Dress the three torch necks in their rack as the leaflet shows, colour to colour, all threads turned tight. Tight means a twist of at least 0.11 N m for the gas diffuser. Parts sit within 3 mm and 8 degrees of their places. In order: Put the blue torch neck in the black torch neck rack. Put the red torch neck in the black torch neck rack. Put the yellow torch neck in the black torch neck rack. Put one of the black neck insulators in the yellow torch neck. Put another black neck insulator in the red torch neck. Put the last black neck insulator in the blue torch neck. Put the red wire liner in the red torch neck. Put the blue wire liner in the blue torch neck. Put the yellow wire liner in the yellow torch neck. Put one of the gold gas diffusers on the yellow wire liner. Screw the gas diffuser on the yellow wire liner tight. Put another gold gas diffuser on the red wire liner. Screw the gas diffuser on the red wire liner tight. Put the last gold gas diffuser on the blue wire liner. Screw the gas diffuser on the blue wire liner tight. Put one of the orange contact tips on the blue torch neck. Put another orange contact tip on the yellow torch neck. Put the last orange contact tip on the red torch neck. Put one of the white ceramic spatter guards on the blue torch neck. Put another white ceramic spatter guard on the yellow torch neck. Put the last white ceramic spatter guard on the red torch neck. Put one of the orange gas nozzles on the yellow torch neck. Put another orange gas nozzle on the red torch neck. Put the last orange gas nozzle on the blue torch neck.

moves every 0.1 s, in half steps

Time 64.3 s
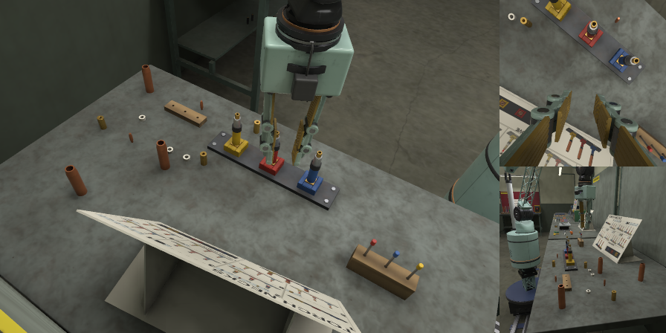C550 R521620359500600500600500500039e623475377

B468436561
B466438560
B464442558
B464448554
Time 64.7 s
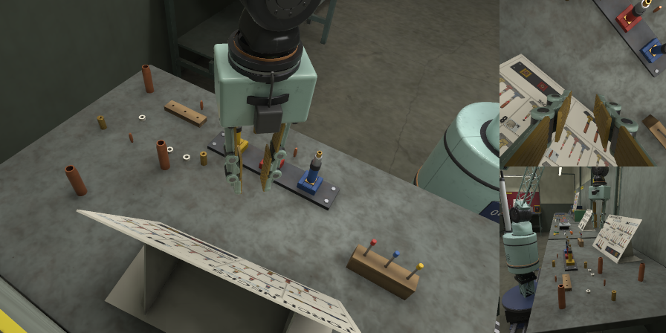C550 R507620343501600501599499517039e603475378

B467455548
R500500500 B470462542
B474471534
B481479525
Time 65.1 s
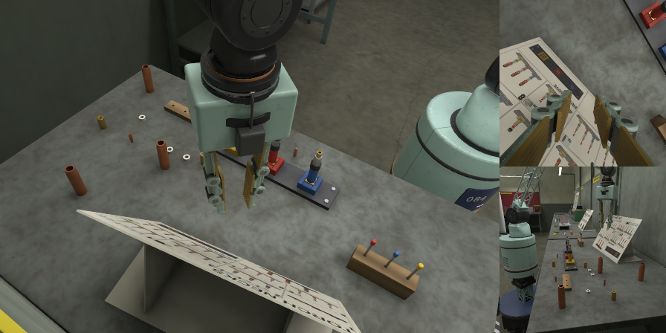C550 R500620334501600501596499528039e591475379

B488487516
hold
hold
hold
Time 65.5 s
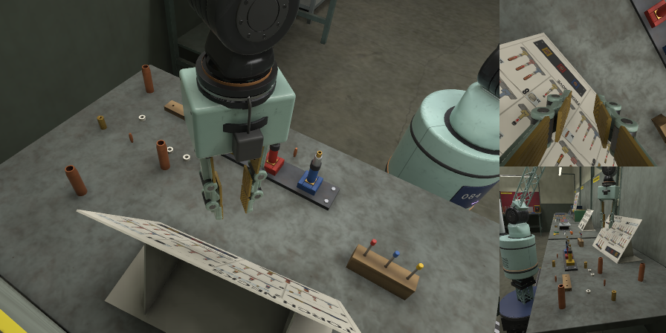C550 R500620332501600500595499530039e589475379

hold
hold
R506502500
R531508499500496500500
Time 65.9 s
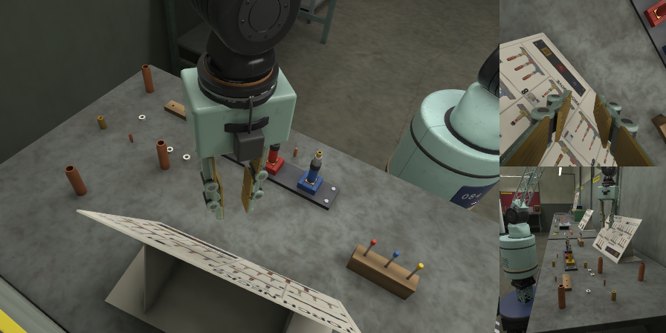C550 R500621332501600500595499530039e589475379

R564514497500494500503
R591522497500490500503
R603526499500488500496
R608528498500488500500
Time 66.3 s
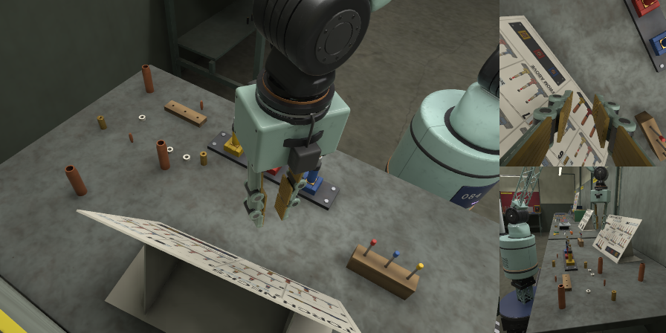C550 R519626331500600500593500537035e598470379

R606524496501488499500
R605522495500488497500
R607524494500488497497
R608524498499488496500
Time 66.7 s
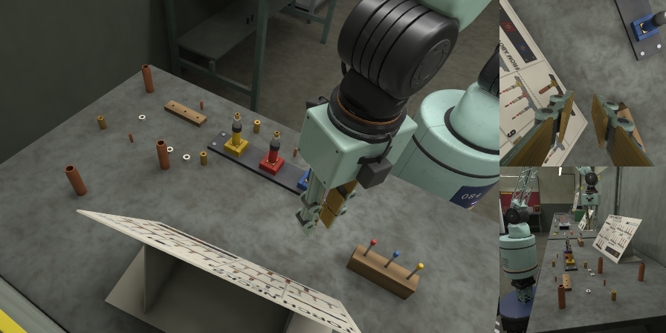C550 R541631330498600500589501545032e610464380

R611526498500488494500
R608528501500488494500
R605528501500490497500
R586524501500492497500
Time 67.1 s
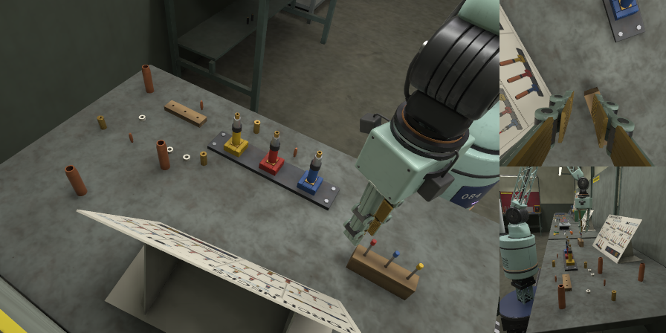C550 R562636330498600500586501551032e619461379

R565514498499492496503
R534510496
R513508499500498494496
hold
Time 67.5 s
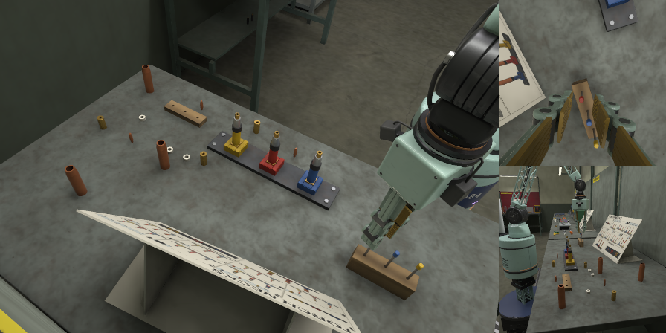C550 R569639330499600500584500554032e623460379

hold
hold
R499500499
hold
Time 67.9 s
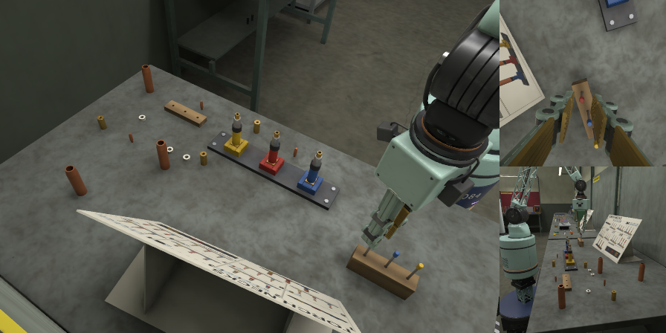C550 R569638330501600500584499554029e622461378

hold
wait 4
R501500499
hold
hold
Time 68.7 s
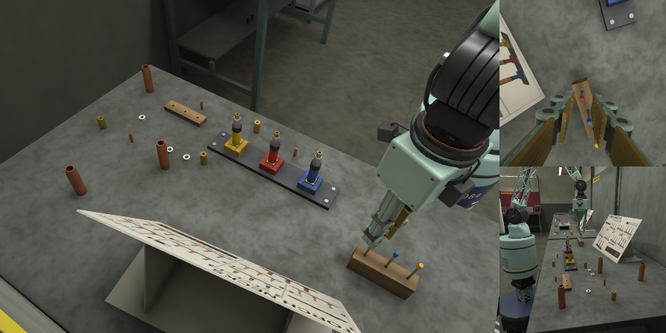C550 R569638329501600500584499554029e622461378

hold
R500520500
R500536500499500501470
R499532499
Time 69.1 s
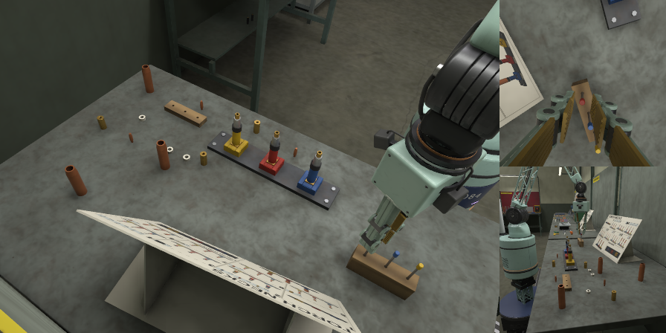C550 R569643329500600500584500554023e620462376

hold
hold
hold
hold
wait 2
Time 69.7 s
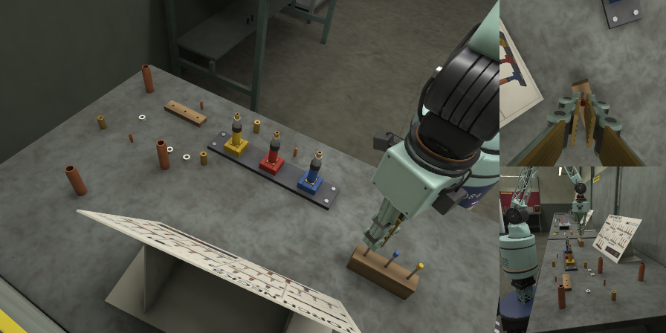C550 R569643329500600500584500554007e619462375

R501474501
R503446500
R504430502
R503438500
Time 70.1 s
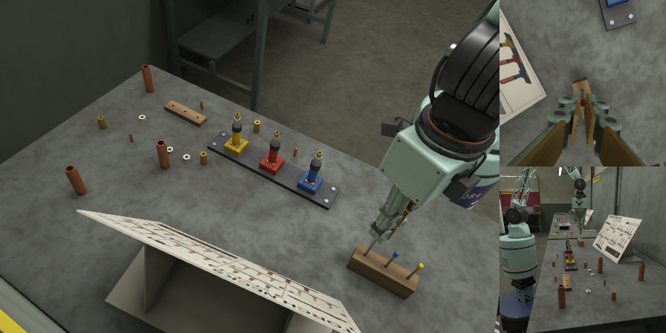C550 R569635330499600499584501554007e625459381

R500462500
hold
hold
hold
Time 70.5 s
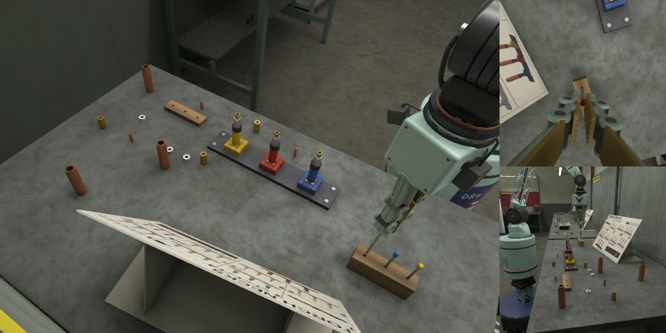C550 R569630330500600500584500554007e627458383

R489478518
R475460541
R458454567
R444468582501502499500
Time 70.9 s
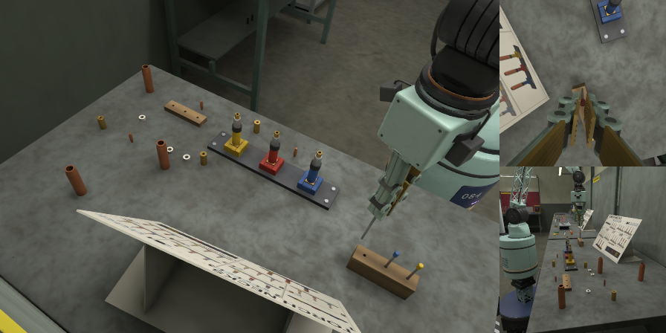C550 R565624337500600498584501554007e630455390

R438476593
R439480594
R441480590
R439476588
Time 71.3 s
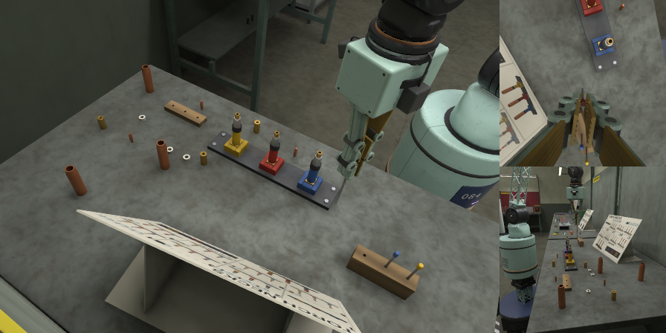C550 R553619355502600497585500553007e628454399

R437470588
R435468592
R435470592
R438472593
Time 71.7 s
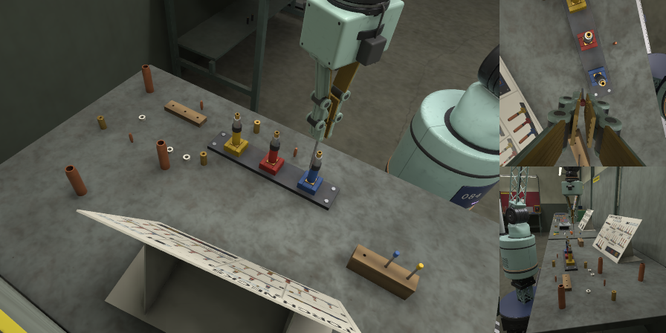C550 R540612374501600498584500554007e626454406

R441476593
R445478592
R450486576
R460494557
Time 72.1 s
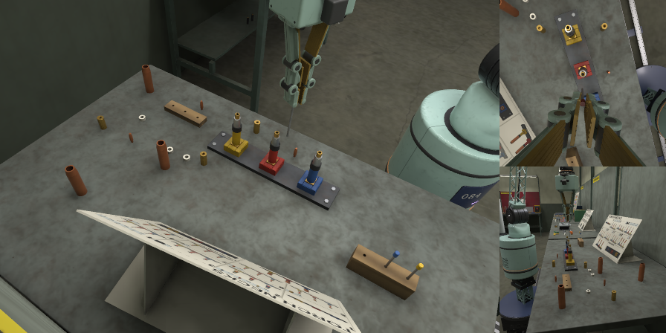C550 R529608391501600498584500554007e622455412

R474502531
R491508511
hold
hold
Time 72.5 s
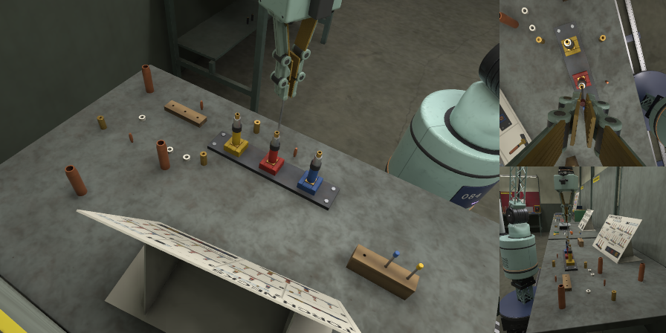C550 R525608395501600500584499554007e620455412

hold
hold
R497506500
R496512501
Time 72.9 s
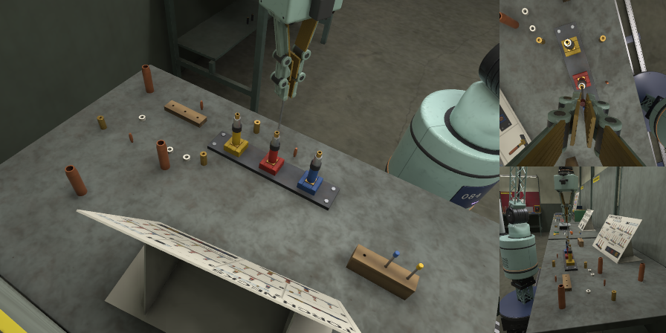C550 R525609395500600500584500554007e620455412

R496518501
R499520501
R503528500
R503538500
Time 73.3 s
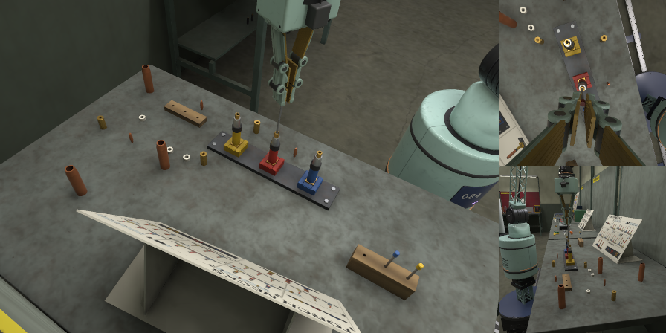C550 R525613395501600500584499554007e616456412

R500554500
R499568499
R501574499
R503568500
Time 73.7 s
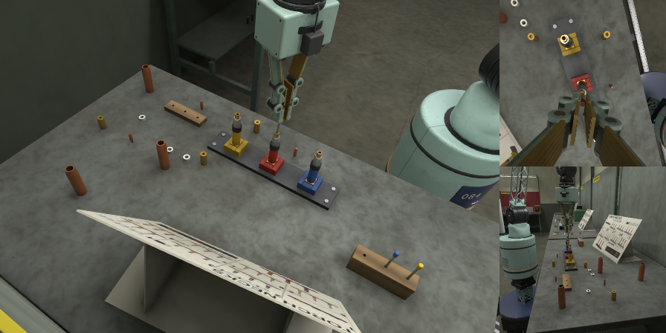C550 R525626395501600500584499553007e608460410

R503556500
R500542500
R500522500
hold
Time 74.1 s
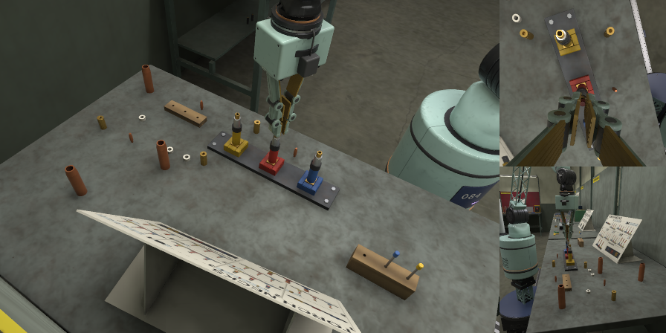C550 R525635395501600500584499554007e602462409

hold
R500502500
R500502500500500500515
hold
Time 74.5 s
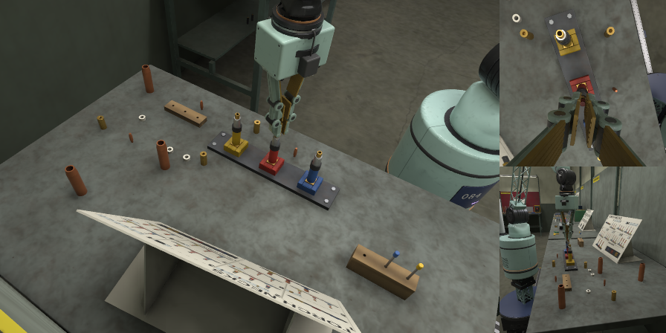C550 R525635395500600500584500554008e602462409

hold
hold
hold
hold
R501464499
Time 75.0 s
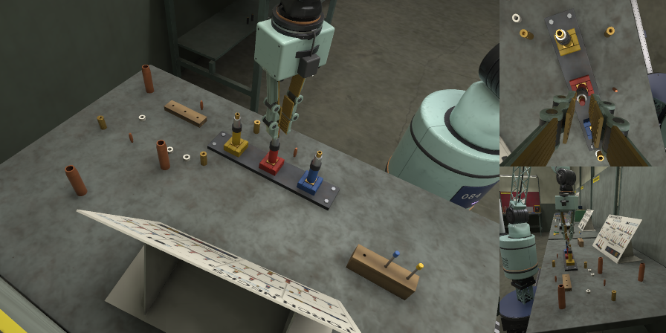C550 R525635395500600500584500554023e602462409

R509434492
R531436462500498500500
R552472429500496500505
R568498405
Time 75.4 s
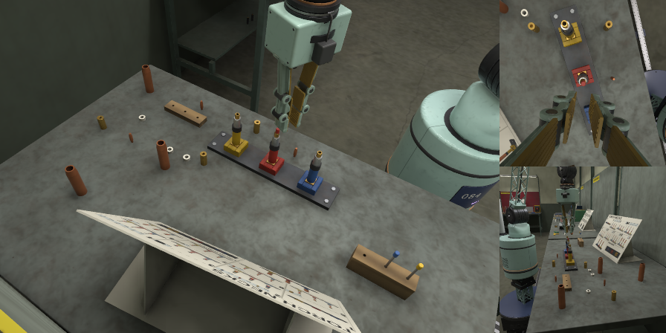C550 R530625388500600500584500554023e613458408

R574506400499496499500
R571512399497496497497
R569516404497496497500
R571516402
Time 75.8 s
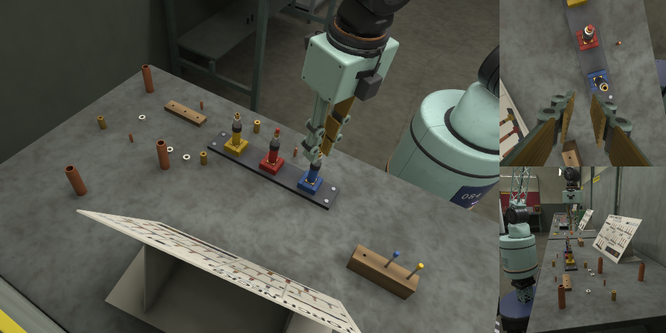C550 R545627368499600502583500556028e620457400

R570518401495496497500
R571516402495496497500
R571516408495496497503
R575512407495496497500
